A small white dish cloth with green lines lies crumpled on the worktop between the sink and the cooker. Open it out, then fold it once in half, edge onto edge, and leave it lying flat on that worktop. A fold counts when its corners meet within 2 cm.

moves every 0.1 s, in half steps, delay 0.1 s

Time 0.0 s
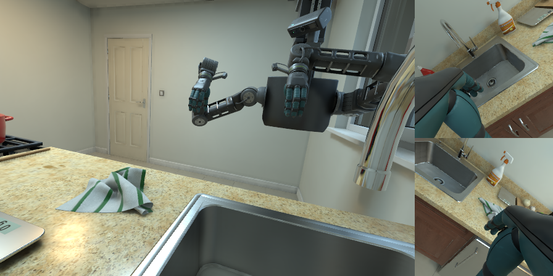C512 R496513461500600500470500405096t515488623i521606624m504606625r487607622e491530546 L569506411499600500530500595096t515512623i521394624m504394625r487393622e665469408

hold
B503500498
B510500492
B520500485
B530500477
B539501470
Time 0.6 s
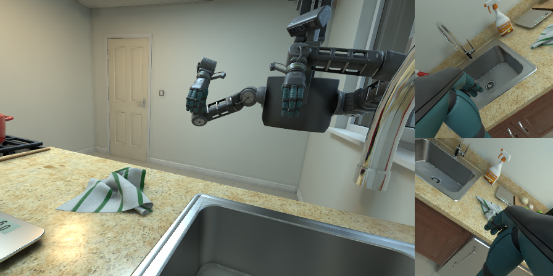C512 R493513460500600500467500406096t515488623i521606624m504606625r487607622e491530545 L565506407499600500533500594096t515512623i521394624m504394625r487393622e661469403

B547502464
B554504459
B560506454
B564508451
B566511450
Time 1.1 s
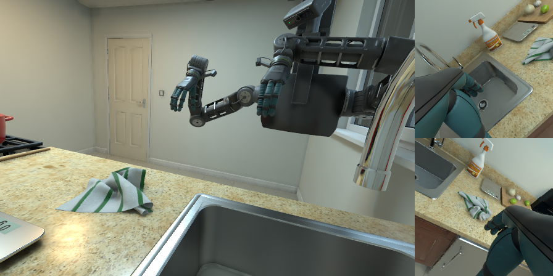C512 R478513453500600500453500412096t515488623i521606624m504606625r487607622e489530538 L541506390499600500547500588096t515512623i521394624m504394625r487393622e637469374

B566514449
B565516449
B561517451
B556519455
B551519459
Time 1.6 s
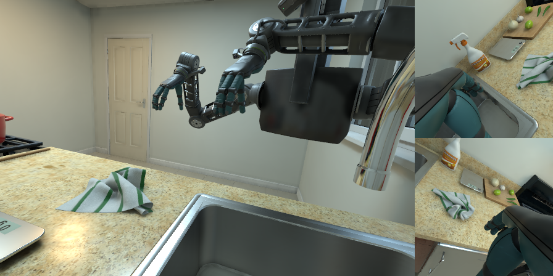C512 R465513445500600500438500421096t515488623i521606624m504606625r487607622e491530526 L516506372499600500562500579096t515512623i521394624m504394625r487393622e604469336

B544518463
B536516469
B527513476
B518509484
B510505492
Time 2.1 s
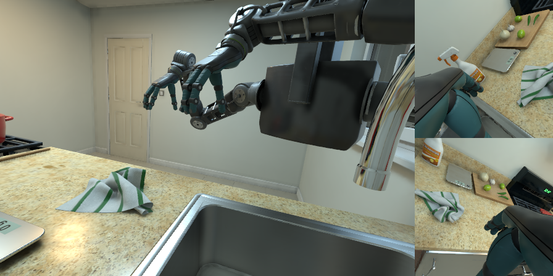C512 R458513439500600500428500430096t515488623i521606624m504606625r487607622e494530517 L499506360499600500572500569096t515512623i521394624m504394625r487393622e582469314

hold
hold
hold
hold
hold
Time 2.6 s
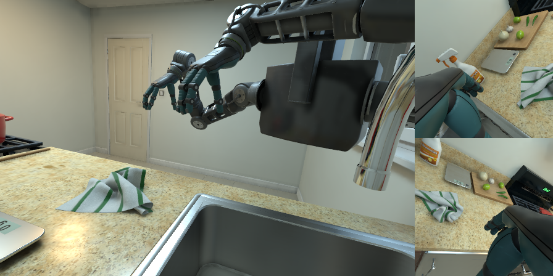C512 R458513439500600500428500431096t515488623i521606624m504606625r487607622e494530516 L498506359499600500573500569096t515512623i521394624m504394625r487393622e580469311

hold
hold
R486514461500492500500t500511501i500489501m500488500r500488500 L484516507t500489501i500511501m500512500r500512500
R473528421500484500500 L470534515501498498500
R467532408500482500500t500513501i500487500m500488500r500489500 L462540517t500487501i500513500m500512500r500511500
R468532409499482502500t500512500i500489500m500488500r500489500 L465538516501498498500t500488500i500511500m500512500r500512500
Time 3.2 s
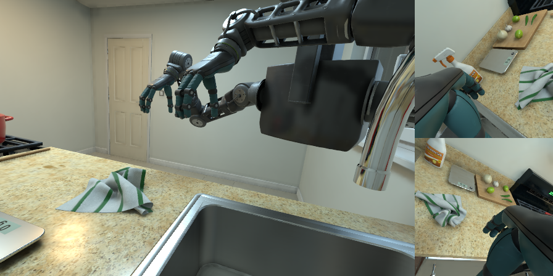C512 R456516433500600500431500428090t515494624i521598626m504599625r488600622e491525516 L496508360500600500572500569090t515506624i521402626m504401625r488400622e577470313

R472528418499484502500t500512500i500488500m500488500r500488500 L470536515t500488500i500512500m500512500r500512500
R476524427499486502500t500511500i500488500m500488500r500489500 L471530513503500499500t500489500i500512500m500512500r500512500
R478522436497488501500t500511500i500488500m500488500r500488500 L475526511t500489500i500512500m500512500r500512500
R481518447497490501500t500510500i500488500m500488500r500488500e492334493 L480522509t500490500i500512500m500512500r500512500
R482514456499492502500t500509500i500495500m500495500r500490500 L481520508500498500500t500491500i500505500m500505500r500505500
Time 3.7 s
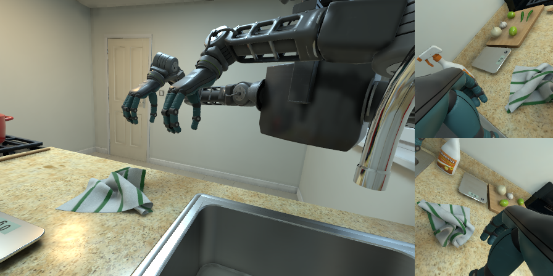C512 R449523411500600501442501418053t515512625i521580625m504581625r488582622e482495516 L487518364501600502572498570053t515488625i521420625m504419625r488419622e570475318

R486516454497490501500t500502500i500496500m500495500 L483520509t500498500i500505500m500505500r500505500
R483516450497490501500t500503500i500498500 L481520508501500498500t500497500i500502500
R478522436498488499500t500501500m500499500 L477526512501500498500m500501500
R472528418500484500500t501510498i500495499m500498499 L468534514503498499500t500490498i500505499m500502499e478512524
R470532410499482502500t500503500i500498500m500499500 L463538515503498499500t500497500i500502500m500501500
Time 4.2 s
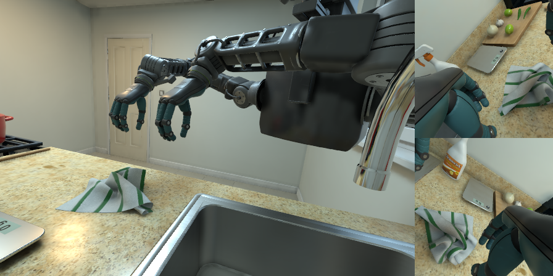C512 R444528398500600501449500414034t515521625i521570625m504570625r488570622e479465503 L482523367503600502571496570034t515479625i521430625m504430625r488429622e566478322

R469534407497482501500t500507498i500496499m500497499 L465540516i500499500
R468534409498482499500t499497500i500502500m500500501 L465540519501500498500
R468534409500482500500 L464540518501498498500
R469532407499482502500t500496501m500501500 L463538515t500501500
R468534409497482501500 L465538516503498499500
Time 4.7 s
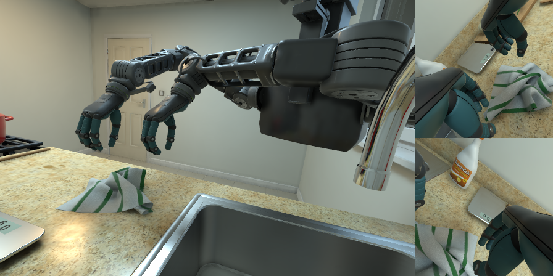C512 R435538371501600501466501406028t515526623i521568625m504569626r488570622e470462475 L471535372505600504570494571029t515475625i521431625m504431625r488430622e559483331

R467534410497482501500 L465538516e479542534
R470532414500482500500e490542403 L466538517
R480520444499488502500e499520432 L478526513500500500500
R492506479499496502500 L491508504500500500500
hold
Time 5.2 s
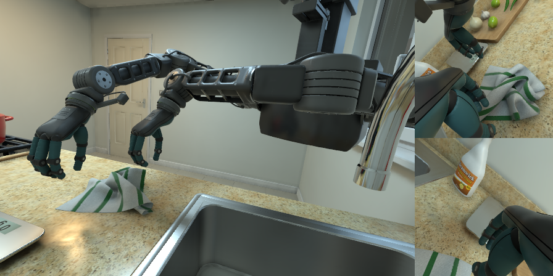C512 R428546349500600500481500402030t515524624i521569625m504569625r488570622e466472451 L462545376506600505569492572030t515476625i521431625m504431625r488430622e553491340

L502500501
hold
R500500500
R500508500e500508500 L500508500e500512500
R500524500e500524500 L500524500e500528500
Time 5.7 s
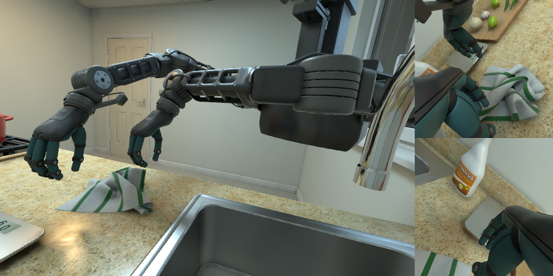C512 R427546349500600500481500402030t515524624i521569625m504569625r488570622e466472451 L462545376506600505569492572030t515476625i521431625m504431625r488430622e553491340

R502542501e500538500 L500540500e500540500
R502550501e500544500 L500548500e500544500
R500548500e500546500 L500550500e500546500
R500546500e500546500 L500546500e500546500
R500538500e502542501 L500538500e500542500
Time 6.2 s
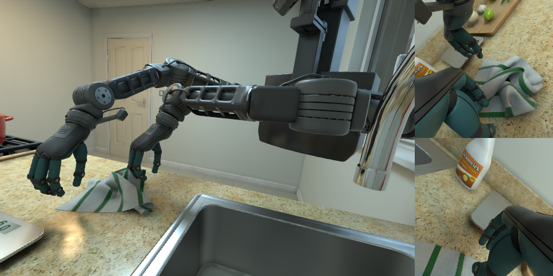C512 R427557349500600500481500402030t515524624i521569625m504569625r488570622e466481450 L462556376506600505569492572030t515476625i521431625m504431625r488430622e553502340

R500524500e501530503 L500524500e501528498
hold
hold
L500500500
hold
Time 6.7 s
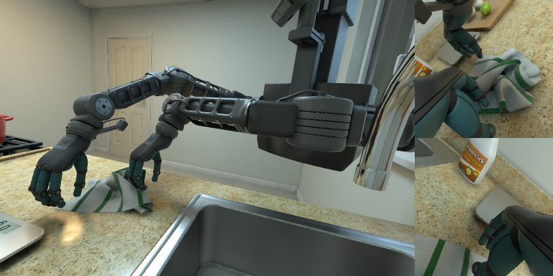C512 R427562349500600500481500402030t515524624i521569625m504569625r488570622e466488451 L462561376505600506569492572030t515476625i521431625m504431625r488430622e554508340

hold
R502510501 L498510499
R502520501e501500494 L496520500
R503526502e502498492 L496524500
R503522499e502498492 L496522500
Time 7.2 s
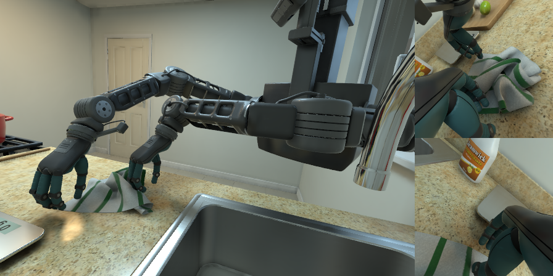C512 R427564349500600500481500402030t515524624i521569625m504569625r488570622e466488450 L462562376505600505569492572030t515476625i521431625m504431625r488430622e553509341

R503514499 L496514500
R502510501500500500500t500501500
hold
Rt499502500 L503506502503500499500m500498501
Rt499503500
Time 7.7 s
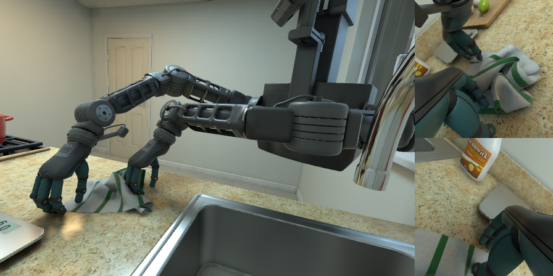C512 R428567349500600500481500402032t515523624i521569625m504569625r488570622e466487449 L461565375505600505569493572029t515476625i521432625m504432625r488430622e553510342

Rt500506500i500496500m500496500r500495500 L503506502501500498500i501497501m500497501
Rt500505500
Rt500505500m500496500r500494500
Rt500505500i500496500m500496500r500494500 Li500497501
Rt500505500m500496500r500494500
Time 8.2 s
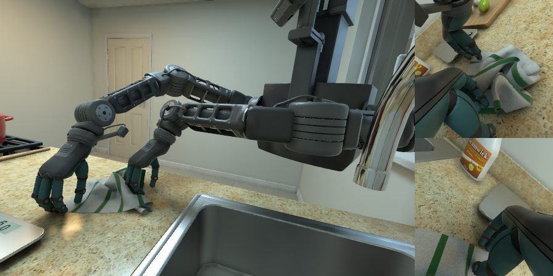C512 R427567349500600500481500402026t515525624i521565625m504566625r488566622e466487449 L461565375505600506569492572029t515476625i521432625m504431625r488430622e553510341

Rt500506499i500496500m500496500r500494500 Li500496501m500497501
R503512502t500506499i500496500m500495500r500494500
Rt500506500i500496500m500495500r500494500
Ri500496500m500495500r500494500
Rt500505500i500496500m500495500r500494500 Li501496501
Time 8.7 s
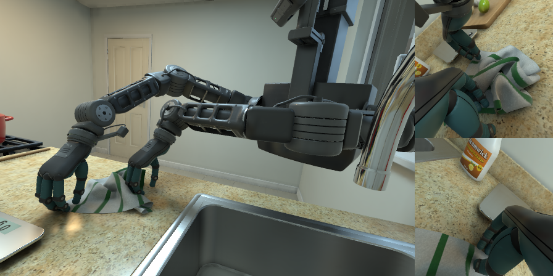C512 R427567349500600500481500402014t515530624i521559625m504558625r488555622e466487449 L461565376505600506569492572030t515476625i521432625m504431625r488430622e553510341

Rt500507499i500496500m500495500r500494500
Rt500507499i500496500m500495500r500495499 Lm499498501
Rt501507500i500495500m500495500 Li501495501
Ri500495500m500495500
Rt501506500i500495500m500495500 Li500495501m500498501
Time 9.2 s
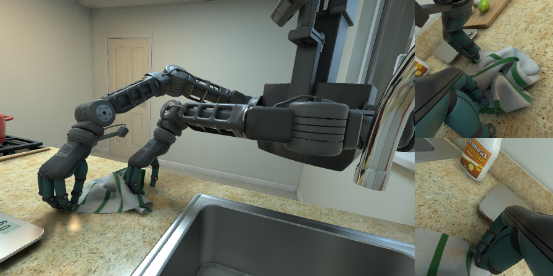C512 R427567349500600500481500402002t514535625i521553625m504551625r487547621e466487449 L461565376505600506569492572030t515476625i521431625m504430625r488430622e553510341

Rt500502500i500495499 L503508499
Rt502517494i499492496m500495497
Rt504531487i498484493m501491495
Rt506541479i497479489m501489493
hold
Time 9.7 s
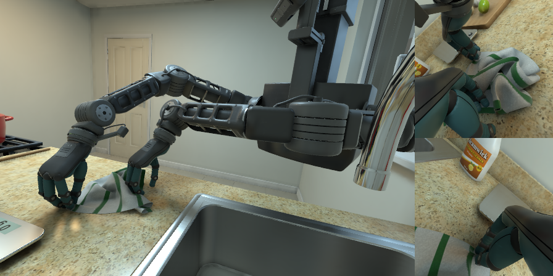C512 R427566349500600500481500402000t515538625i521550625m504547625r487547621e466487449 L461565376505600506569492572030t515476624i521431626m504430625r488430622e553510341

Ri497479489
Rt505538480 Lm501499501
Rm499487493
R506510501 L506508501
R504496500 L513508510
R502482501 L524508519
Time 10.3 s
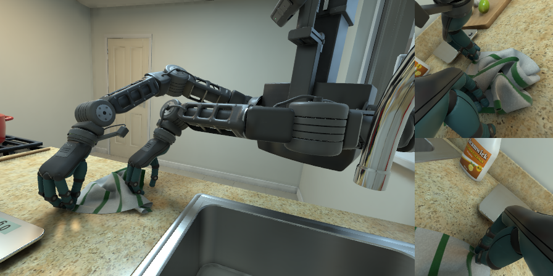C512 R428566349500600500481499402000t515539625i521550625m505548626r487547621e466487449 L461565376505600506569492572031t515476624i521430626m504430626r488430622e553510341

R498478503i497478489 L539510533501502498500i500499500
R495484504 L549510543501504498500i500502500e505522487
R495490504 L553510548501504498500i500503500m499500500e503526490
R493492508e500498504 L555510549502506497500i500504499m499501499
R487494518 L553510544502508497500i500505499
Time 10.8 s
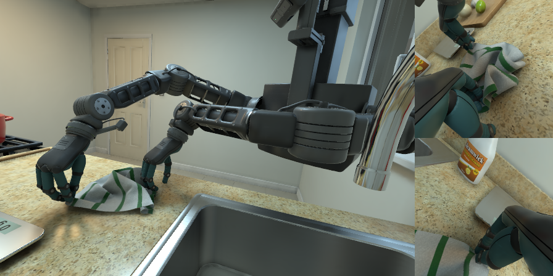C512 R426562349500600500481500402000t515539625i522550625m504548626r487547621e467486450 L470565384504600505570494571033t515476624i521426626m504429626r488430622e554513338

R476496528t505538480 L547510535502510497500
R468500537 L534508521502512497500i500503500
R466498540 L526508511500514496500
R466500545 L522508506499516497500i500502500
R467502543 L521504503501514498500
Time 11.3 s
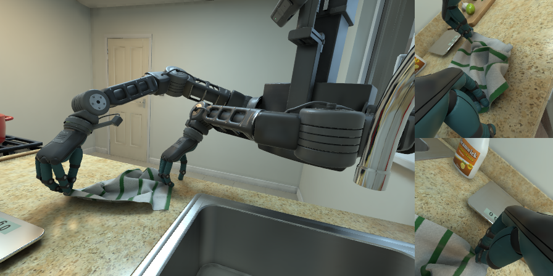C512 R420561357500600500481500402000t515540625i522550626m504548626r487547621e465488456 L480565391505600505577493563030t515476624i521431625m504431625r488430622e556513335

R477502531 L516482500502502497500
R488500516 L508456498501488498500e497474501
Re499502502 L500440488500476500500i500499500e494460510
L496442476498468499500e495454513
R500502500 L493456465497464501500e495462513
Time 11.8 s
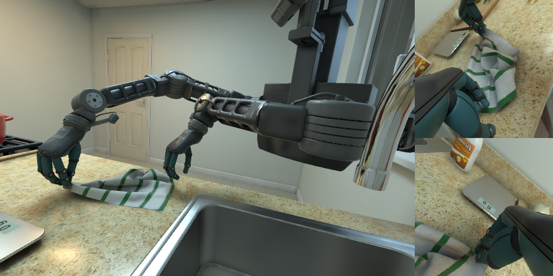C512 R414561364500600500481500402000t515540625i522550626m504548626r487547621e465490460 L483557391505600506574492566030t515476624i521432625m504430625r488430622e557508334

L488470458496464502500e499462509
L484482453496464502500e498466511
L483486450497464501500e499476509
L485486451496464500500
L485486451495464501500
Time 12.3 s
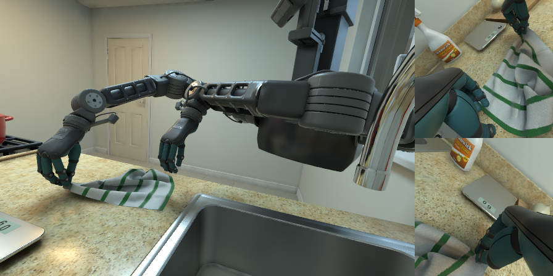C512 R414561364500600500481500402000t515540625i522550626m504548626r487547621e465490460 L479549379503600505548495588030t515476624i521431625m504430625r488430622e556499336

L485488451496464502500
L483488450496464502500
L483486450495464501500
L486488454495466501500
L491494472497478501500
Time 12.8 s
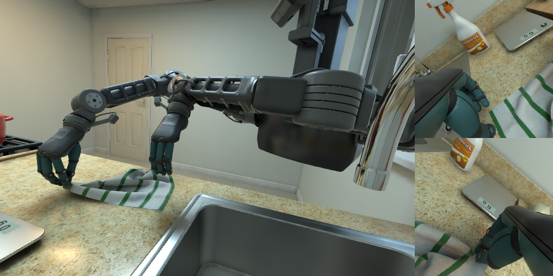C512 R414561364500600500481500402000t515540625i522550626m504548626r487547621e465490460 L475546367501600502519498598030t515476624i521431625m504430625r488430622e555498340

hold
hold
hold
hold
L497542486499504502500
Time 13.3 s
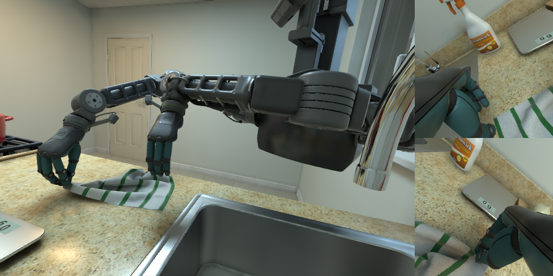C512 R414561364500600500481500402000t515540625i522550626m504548626r487547621e465490460 L474545362500600500506500600030t515476624i521431625m504430625r488430622e554498342

L494584475499506502500e505532480
L495592474500506500500
L496576479e504546486
L497556489e501548491
L499536497e501534498
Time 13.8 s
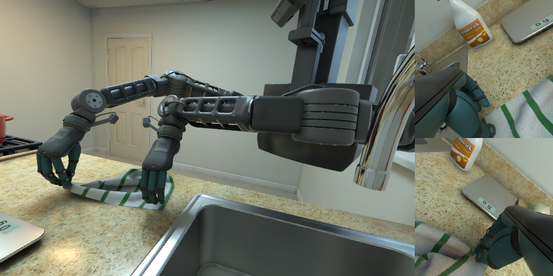C512 R414561364500600500481500402000t515540625i522550626m504548626r487547621e465490460 L473560357500600500509500600030t515476624i521431625m504430625r488430622e555507338

L500518500
hold
hold
Lt502500500i500499500
Lt502497500i500502500m500503500r500504500
Lt502496500i500504500m500505500r500505500
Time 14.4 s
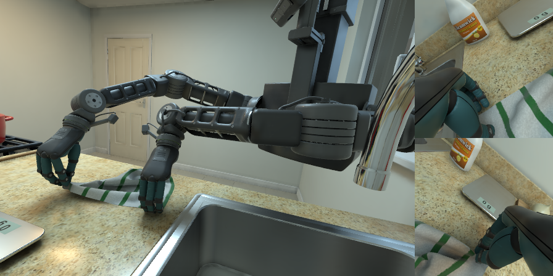C512 R414561364500600500481500402000t515540625i522550626m504548626r487547621e464490460 L472566356499600501510499600030t513476624i521431625m504430625r488430622e555511338

Lr500506500
Lt502495500i500505500m500505500r500506500
Li500505500m500505500r500506500
Lt502495500i500505500m500505500r500506500
Lt501494500i500506500m500505500r500506500
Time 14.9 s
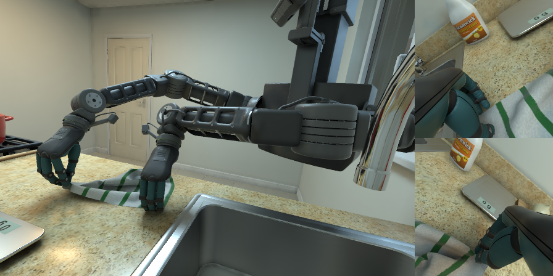C512 R414561364500600500481500402000t515540625i522550626m504548626r487547621e465490460 L472566356499600500509500600023t514475624i521435626m504438625r488439622e555511338

Li500506500m500505500r500506500
L503512502501502498500t501494500i500507500m500505500r500506500
Lt501494500i500508499m500505500r500506500
Lt501494500i500508499m500505500r500506500
L504514509t500494500i500509499m500505500r500505499
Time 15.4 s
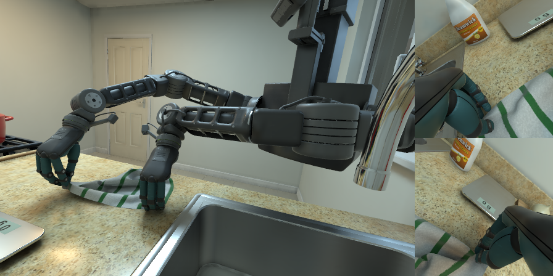C512 R414561363500600500481500402000t515540625i522550626m504548626r487547621e464490460 L472566355499600500510500600010t515468625i521440626m504445625r487448622e555511337

L505514508501500498500t500494500m500505500
Lt501495500i500508499m500505500
Lt501497500m500502500
Lt502487496i499509497m501505498
Lt503473488i497516493m501509495
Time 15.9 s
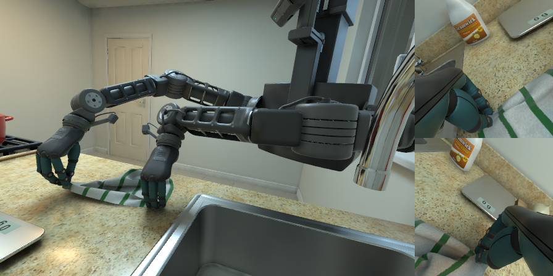C512 R414561364500600500481500402000t515540625i522550626m504548626r487547621e465490460 L472566356499600500510500600000t514463625i522449626m503451626r487453621e555511337

Lt505462480i497522489m502512493
Lt505462480m502512493
Lt505464481m503511494
Li496521489
L503512499
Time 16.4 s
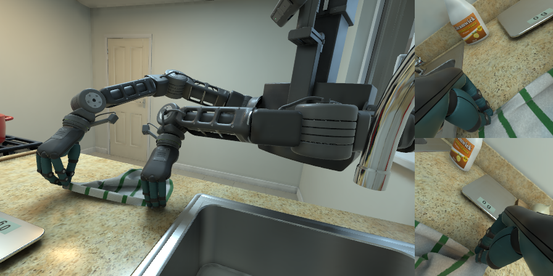C512 R414561364500600500481500402000t515540625i522550626m504548626r487547621e465490460 L472566356499600500510500599000t513459624i521450625m503451625r487453621e555511338

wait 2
L502504501
L502490501
L500466500m501513493
L500442500
L500450500
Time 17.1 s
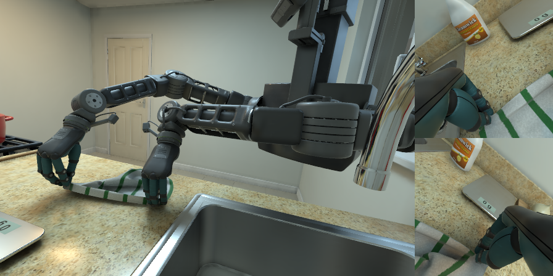C512 R414561364500600500481500402000t515540625i522550626m504548626r487547621e465490460 L473564356500600500510500600000t514459624i522451625m504451626r487453621e555509338

L501476498
hold
L500500500
hold
R500496500 L498496499
R501460503495504501500 L496462491495506501500e505474496
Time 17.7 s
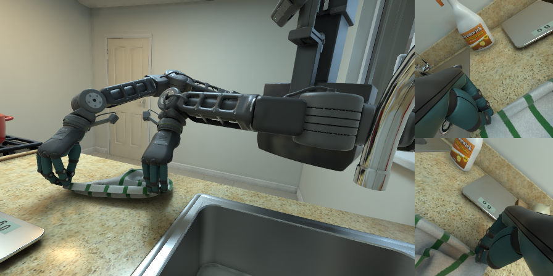C512 R414561364500600500481500402000t515540625i522550626m504548626r487547621e465490460 L473556356500600500510500600000t514459624i522451625m504451626r487453621e555506337

R500416507488510504500 L494422483486514503500e510448492
R498392511484514507500 L492402479484518504500e512442491
R500392512483512506500 L492402479484518504500e513442494
R503394511484512504500 L493402477484516504500
R501394510485512505500 L493400477484516504500
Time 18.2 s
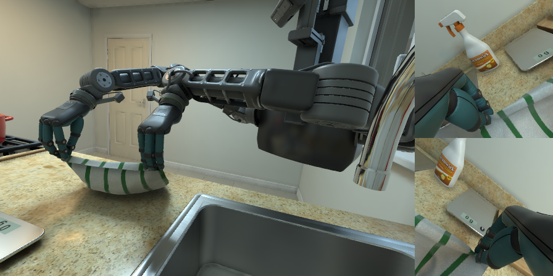C512 R414540365495599489473488404000t515540625i522550626m504548626r487547621e468481470 L471537352496599490521511597000t514459624i522451625m504451626r487453621e557494336

R501394510485512505500e523460532 L492400479485518505500
R501394510484514504500 L492402479485518505500
R500394507484514504500 L494402475484516504500
R498398503485512505500 L491404472484516504500
R486414480488510504500 L479420453486514503500e519464500
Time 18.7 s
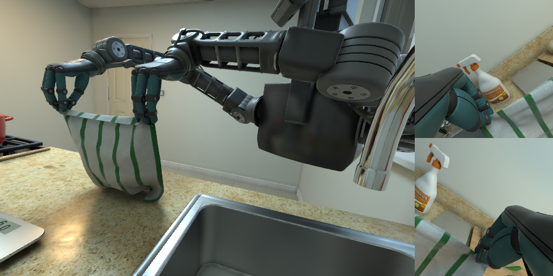C512 R414511367489596475462473411000t515540625i522550626m504548626r487547621e473472478 L469509345489596476536526590000t514459624i522451625m504451626r487453621e562481335

R473434451491508504500 L468440432491510504500
R461462425 L460464415
R457486416 L457486412499502502500
R473516449503500499500 L472516446503500499500
R497538493507500497500 L496538491505500499500
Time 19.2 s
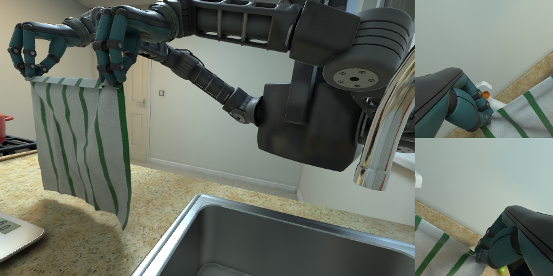C512 R408496355485594470458466416000t515540625i522550626m504548626r487547621e473469462 L461495329485594470542533585000t514459624i522451625m504450626r487453621e563478335

R515550533508500495500 L515554533509500496500
R525554555509500496500 L526556553509500496500e507508481
R530554562508500498500 L530558562508500495500
R532558563507500497500e510498569 L534560564508500495500
R534564564505500496500 L534564564
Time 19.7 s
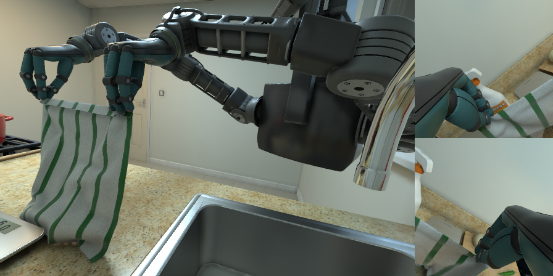C512 R410508361488596477457474413000t515540625i522550626m504548626r487547621e473470470 L464507334488596477543526587000t514459624i522451625m504450626r487453621e564481332

R533568566504500498500 L534566564504500498500
R533570566 L533568566
R531568565503500499500 L533570566e491520504
R531568565 L533570566501500498500
R531568565503500499500e516526563 L534568564
